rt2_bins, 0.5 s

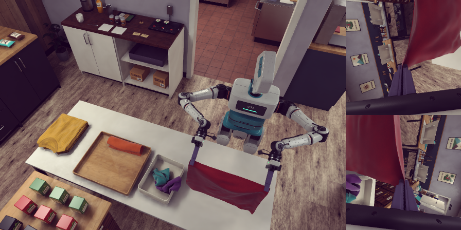R 695 -261 397, 88 -1 -47, 47 -1 88, 2. L 703 185 398, 88 -1 -47, -47 0 -89, 2. Base. Camera 1398 -111 1721, -59 -23 -77, -36 93 -1

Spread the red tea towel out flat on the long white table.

0 128 128 128 128 128 128 255 128 127 127 128 128 128 251 128 128 128
